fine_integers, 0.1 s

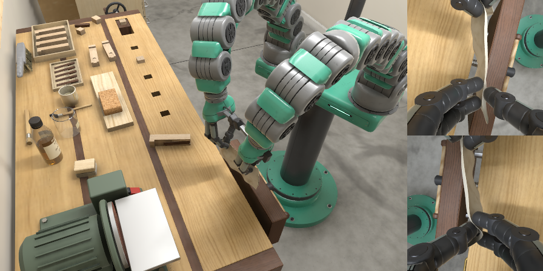R 709 30 991, -4 23 -97, 97 -22 -9, 0, tips 0 -6 145, 12 5 148, -12 8 144. L 733 133 992, -13 -23 -97, -97 22 8, 0, tips 0 18 145, 12 1 146, -12 0 145. Camera 1205 427 1670, -50 -48 -72, -70 71 0
70855,2961,99109,-23001,-18154,-1660,0,0,-565,14497,1152,476,14840,-1152,808,14434,73338,13333,99161,18156,-22523,1385,0,0,1753,14517,1151,89,14628,-1152,16,14533

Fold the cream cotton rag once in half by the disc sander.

70862,2939,99129,-23088,-18286,-1487,14,0,1889,13006,1151,-2028,13444,-1152,-484,13839,73332,13321,99107,18238,-22646,1150,0,0,353,13917,1152,1089,14028,-1151,916,14033
